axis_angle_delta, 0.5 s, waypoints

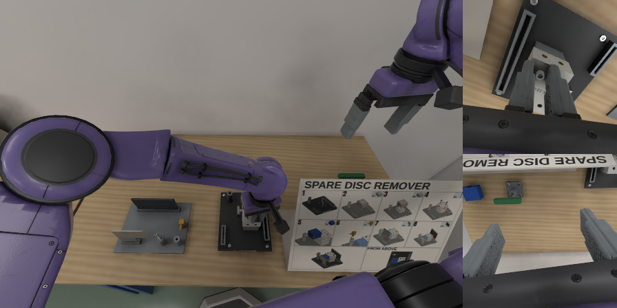R 353 -383 383, 0 0 -100, 10 99 0, 94. L 335 -150 98, 0 1 -100, 1 100 1, 18. Base. Camera 125 -20 659, 63 -16 -76, -24 -97 0

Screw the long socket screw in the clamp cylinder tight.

right position: 0.1 0.1 0.0
left position: 0.0 0.0 0.0; rotation: -0.09 0.03 1.00 0.4; gripper: 1.0
base: 0.0 0.0 0.0
